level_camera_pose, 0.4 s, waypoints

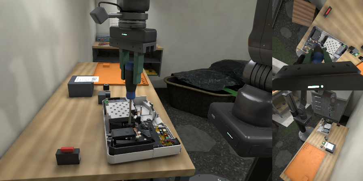R -7 144 404, 1 100 0, -75 0 66, 33. Camera 379, 2 41 91, 100 -5 0
R498536351501600500425500566033

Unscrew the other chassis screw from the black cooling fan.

R497536351501600501456500590000
